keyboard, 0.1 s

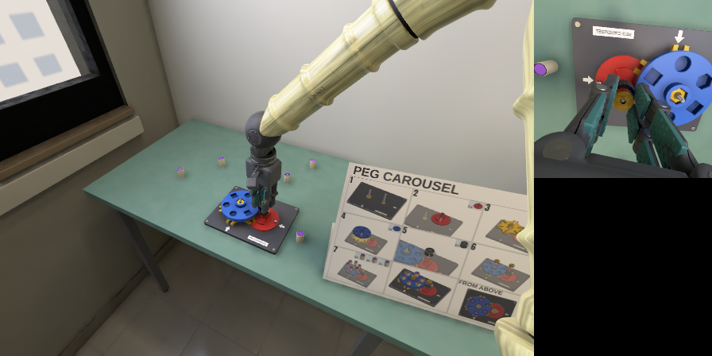R -10 522 507, -1 100 -1, -79 0 62, 23. Base. Head -3 41. Camera 611, 0 65 76, 100 0 0

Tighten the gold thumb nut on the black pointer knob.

> s1 e6 x8
